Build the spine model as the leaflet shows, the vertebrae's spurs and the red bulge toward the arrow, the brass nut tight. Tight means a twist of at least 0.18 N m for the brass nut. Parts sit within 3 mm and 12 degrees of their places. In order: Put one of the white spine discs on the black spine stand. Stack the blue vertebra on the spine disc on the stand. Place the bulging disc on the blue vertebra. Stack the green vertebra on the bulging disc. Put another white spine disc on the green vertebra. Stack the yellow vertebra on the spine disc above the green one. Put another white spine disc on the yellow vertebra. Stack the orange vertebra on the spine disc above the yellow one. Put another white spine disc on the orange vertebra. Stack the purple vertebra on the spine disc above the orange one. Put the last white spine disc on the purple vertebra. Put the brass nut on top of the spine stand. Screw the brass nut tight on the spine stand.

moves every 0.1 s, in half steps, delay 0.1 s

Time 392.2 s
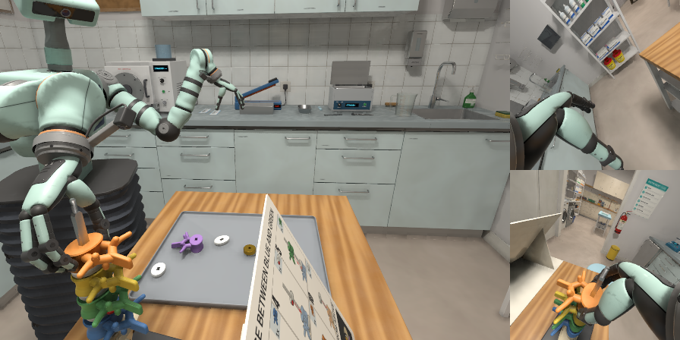C522 R450556320539591488469500405042t513511604i518565605m503565605e367527338 L476550538500600500402500482081t513510603i518411604m503410605e418567515

Rt500499500i500502500m500502500
Rt500498500i500503500m500503500
Rt500495500i500507500m500506500
Rt500490500i500511500m500510500
Rt500492500m500509500
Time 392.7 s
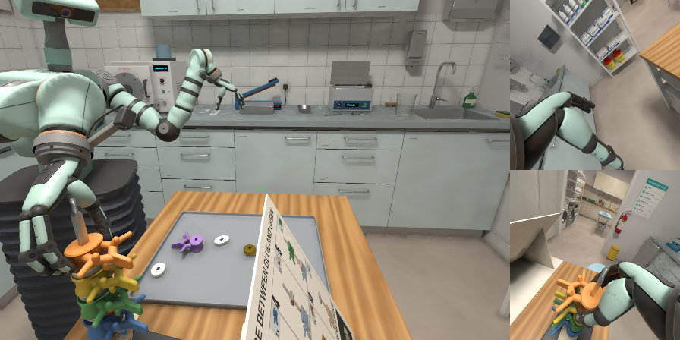C522 R450556320539591488469500405053t513506604i518572606m503571605e367527338 L476550538500600500402500482081t513510603i518411604m503410605e418567515

hold
Rt500499500
hold
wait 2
R486492505500498500500
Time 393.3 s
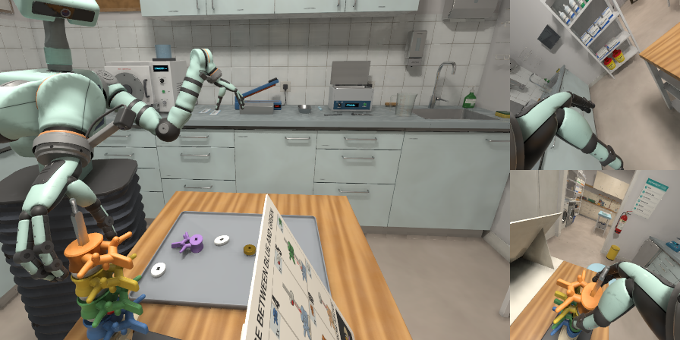C522 R450556320539591488469500405063t513501604i518577605m503577605e367527338 L476550538500600500402500482081t513510603i518411604m503410605e418567515

R475488510500494503500
R460486513500490503500
R449484516501488502500
R442484527504484505500
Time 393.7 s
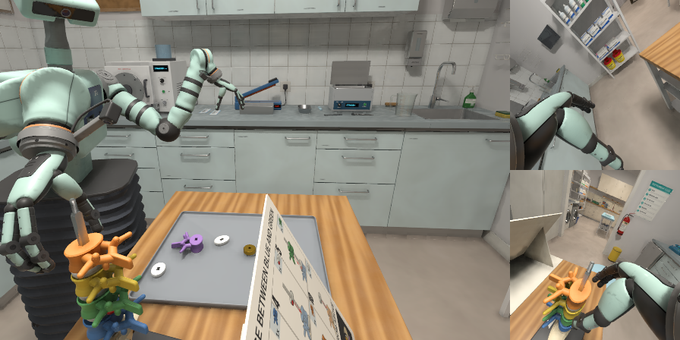C522 R442554322539592490476500403063t513501604i518577605m503577605e359531339 L476550538500600500402500482081t513510603i518411604m503410605e418567515

R442492540502478506500
R463514554502476506500
R488536563501476504500
R508548562500478503500e501528502
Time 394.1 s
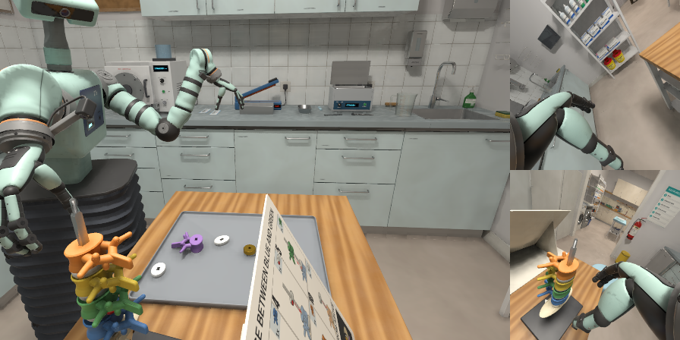C522 R434557333536593498493500400063t513501604i518577605m503577605e350536341 L475550538501600500402500482081t513510603i518411604m503410605e418567515

R521550560501482502500t500498500i500502500m500502500e515526496
R526552556503484500500
R526552553503486500500t500498500i500502500m500502500
R522552554502488499500t500497500i500503500m500503500
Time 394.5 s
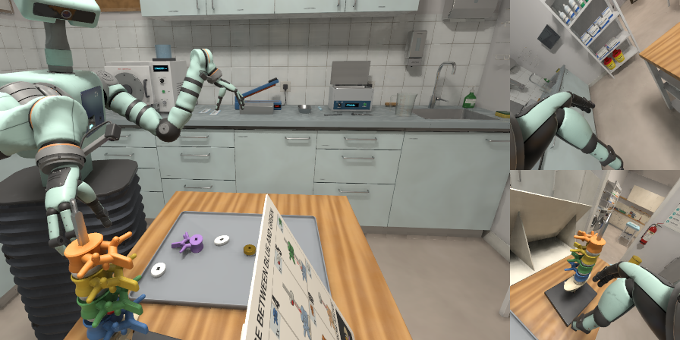C522 R440570345535594502505501400067t513500604i518579605m503579605e355540340 L476550538500600500402500482081t513510603i518411604m503410605e419567515

R518554557502490499500
R516556556502492499500t500496500i499504500m500504500
R513558556t500498500e546508497
R508558549500500500500t500496500i500503500m500504500e534590514
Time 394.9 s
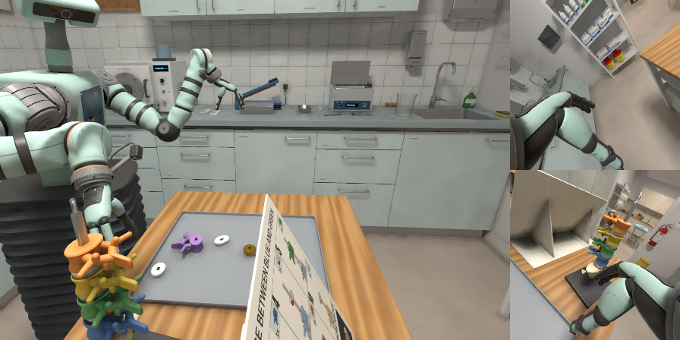C522 R444583358536593504511501401075t513496604i518583605m503583605e364540339 L476550538500600500402500482081t513510603i518411604m503410605e418567515

R503558550502504499500t500498500i500502500e517686555
R502560559502506499500t500497499i500503499m500504500e514712593
R502558562500506497500e514666603
R502552554500508497500t500496499i500504499m500504500e508608585
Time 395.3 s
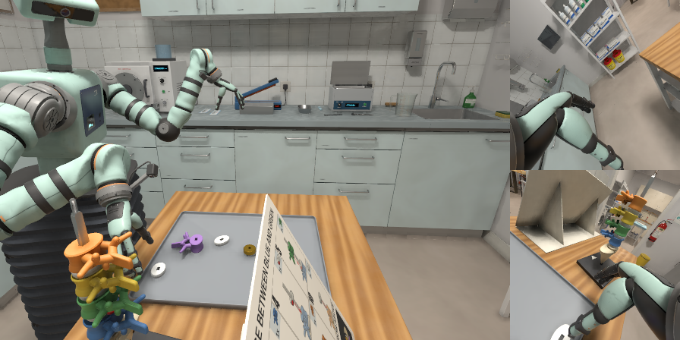C522 R445597369537593503507501400081t512493604i518586605m503587605e367579356 L476550537500600500402500482081t513510603i518411604m503410605e418567515

R499542544500508500500e503566563
R496530531500504500500e501536540
R497522520502502499500e500520523
R497510510502502499500e501510512
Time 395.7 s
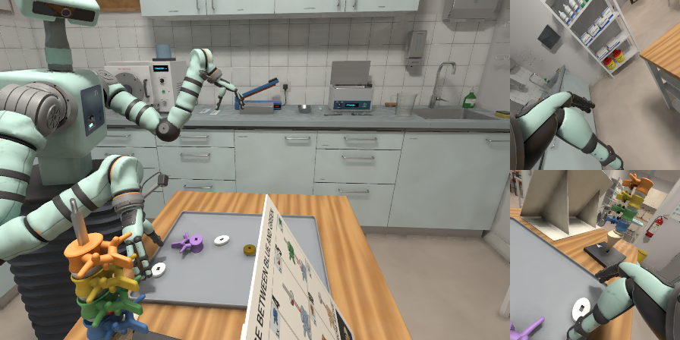C522 R446605376537593502503501400081t512489603i518590604m503590605e367589366 L476551538500600500402500482081t513510603i518411604m503410605e418567515

R498500504
hold
hold
Rm500499500
Ri499500500m500487500
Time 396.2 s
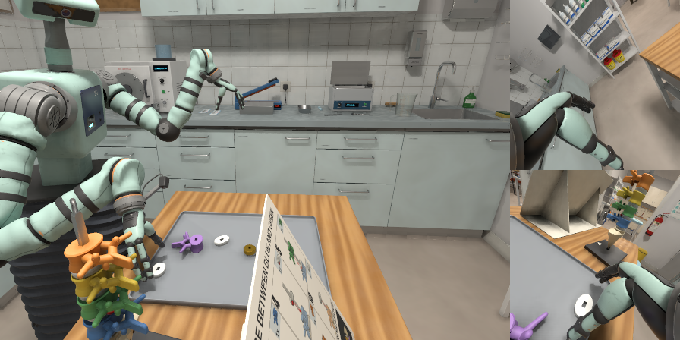C522 R446605377538593502502501400081t512489603i518590604m503589605e367590366 L476550538500600500402500482081t513510603i518411604m503410605e418567515

Ri497499500m501460488
Ri496499500m501454471
Ri496500500m502465461
Rm501485469
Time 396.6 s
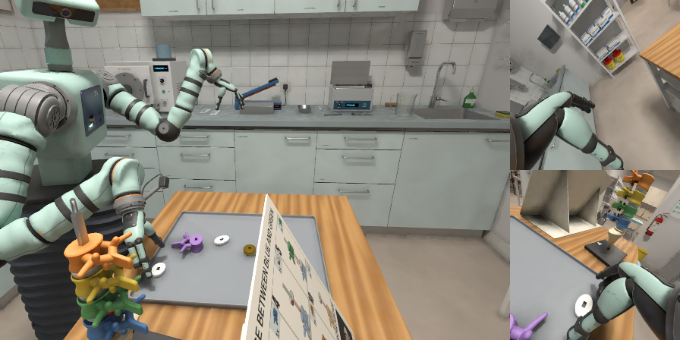C522 R446605377537593502502501400064t512489603i514589604m504541578e367589366 L476550538500600500402500482081t513510603i518411604m503410605e418567515

hold
hold
hold
Rt500505501i500494501
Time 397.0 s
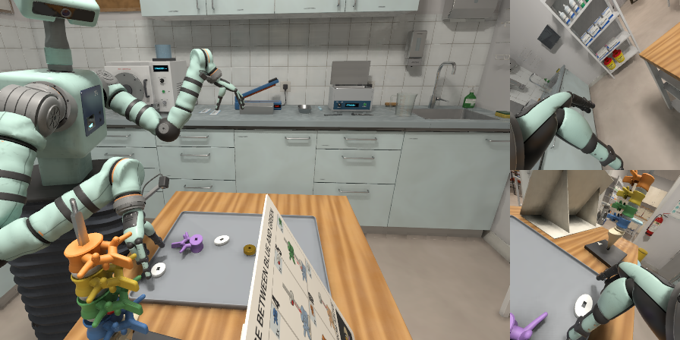C522 R446605377537593502502502400061t512489603i513588604m505537563e367589366 L476550538500600500402500482081t513510603i518411604m503410605e418567515

R498498501t500511501i500489501e500510513
R497500502498502501500t500512501i500488500e499514518
R498502504t500511500i500492499e501512517
R498502504t500504500i500501500e498510514
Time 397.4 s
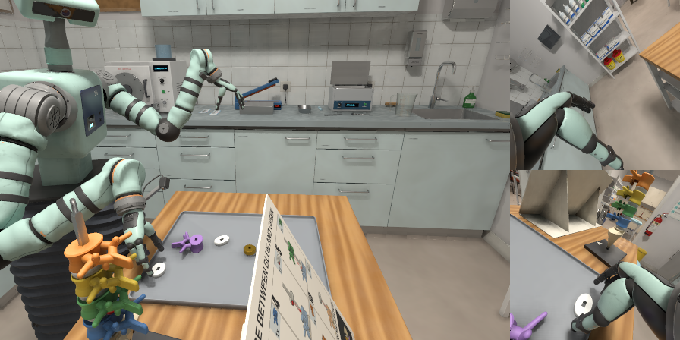C522 R446606377537593501501501400041t513502604i513574605m505537563e367592369 L476550538500600500402500482081t513510603i518411604m503410605e418567515

R497502502t500511500i500494500m500500498e498510514
R498502501t500502500i500498500m500499500e497508512
R498504501t500506500i500493500m500499499e497506510
R498504501t500498500i500502500m500500501e498504507
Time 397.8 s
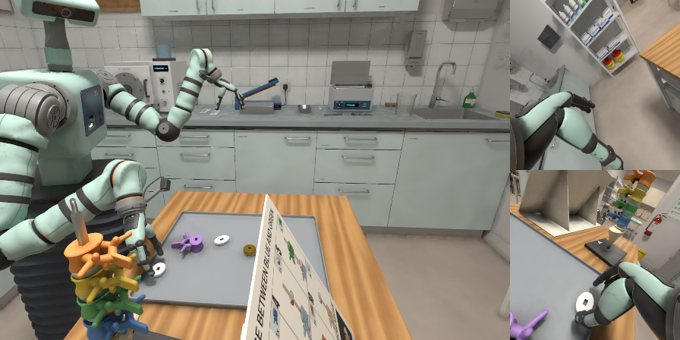C522 R446607377537593501501501400033t513508605i513571606m505536562e366593372 L476550538500600500402500482081t513510603i518411604m503410605e418567515

R498504501t500498500e498504507
R497504502e496504508
R497504502e496504508
R498504501e496504508
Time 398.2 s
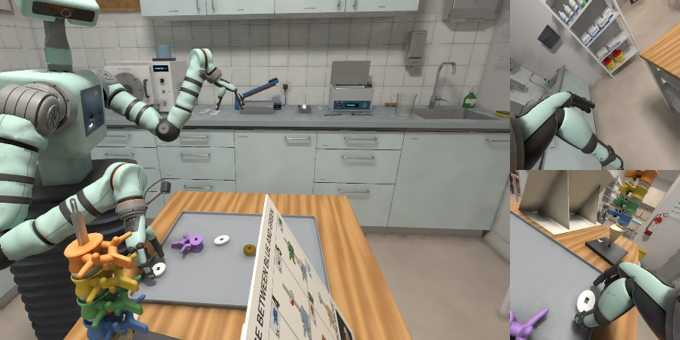C522 R446609377537593501501501400036t512506605i513573606m505537562e365594373 L476550538500600500402500482081t513510603i518411604m503410605e418567515

R497504500e496504508
R497504500e496506508
R498504501e497506510
R497504502e497506510
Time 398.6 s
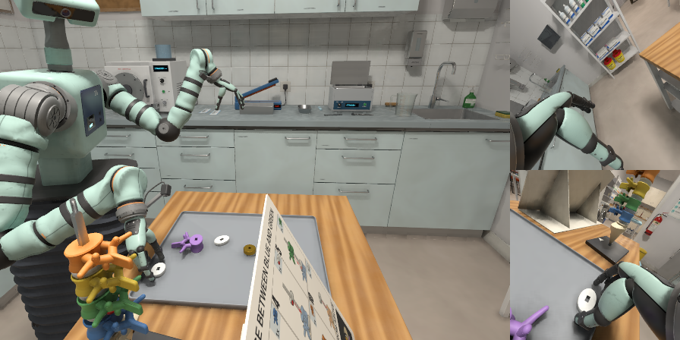C522 R446611377537593501501501400036t512506605i513573606m505537562e364595375 L476550538500600500402500482081t513510603i518411604m503410605e418567515

Re497504510
R498500501
Re500506513
R498500501
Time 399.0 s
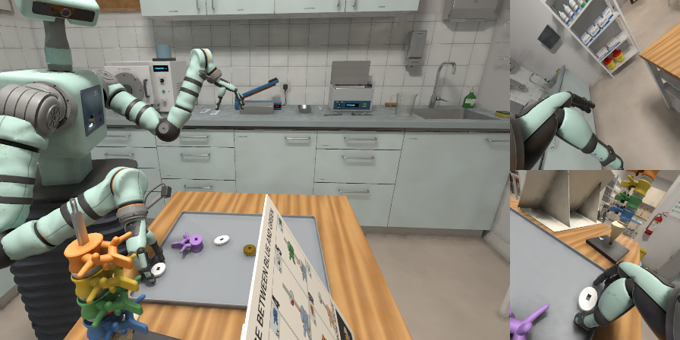C522 R446611377537593501502501400036t512506605i513573606m505537562e363596377 L476550538500600500402500482081t513510603i518411604m503410605e418567515

Re499508516
R497500502
Re498508514
R498496501e503500500
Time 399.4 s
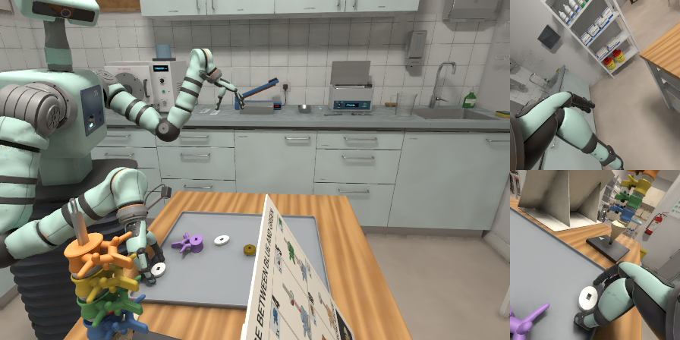C522 R445612377537593501501501400037t512506605i513573606m505537562e362598380 L476550538500600500402500482081t513510603i518411604m503410605e418567515

Ri499499500
hold
hold
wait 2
Rt500503500i500497500
